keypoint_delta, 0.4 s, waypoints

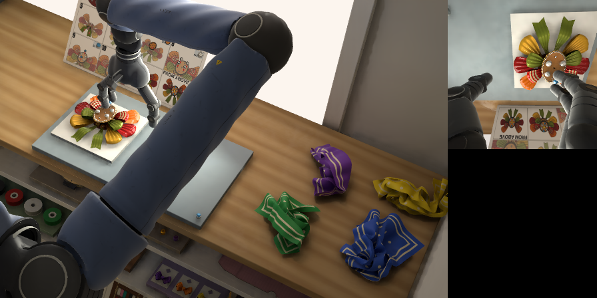R -134 1324 1357, 2 100 -2, -84 3 53, 120, tips 0 -72 177, 15 71 178, -15 71 178. Camera 1416, 6 73 68, 100 -8 0

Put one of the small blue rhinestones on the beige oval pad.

R501502498496499502504499497t500500500i500500500m500499499
